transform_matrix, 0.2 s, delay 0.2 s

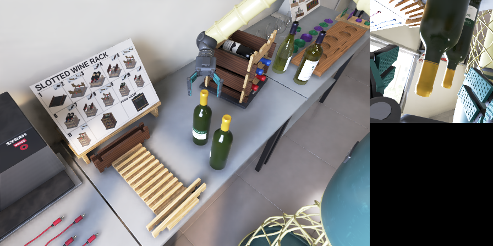R 687 -59 1061, -58 71 -39, -77 -63 0, 100. Base. Camera 276 491 1708, 43 -46 -77, -73 -68 0
matrix: 0.248 -0.775 -0.582 0.687 -0.299 -0.632 0.715 -0.059 -0.922 -0.003 -0.388 1.061; gripper: 0.100
base: 0.000 0.000 0.000

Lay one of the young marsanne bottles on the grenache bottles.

matrix: 0.240 -0.786 -0.571 0.686 -0.304 -0.619 0.724 -0.056 -0.922 0.000 -0.387 1.044
